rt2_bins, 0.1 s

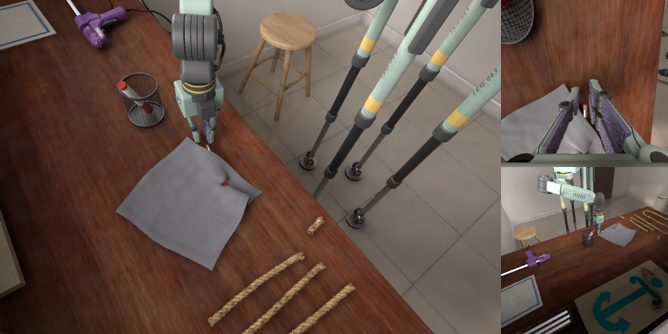R 535 374 770, 0 0 -100, -83 -56 0, 15. Camera 409 791 1312, 0 -54 -84, -98 -16 10

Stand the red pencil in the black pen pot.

0 128 128 127 128 128 128 223
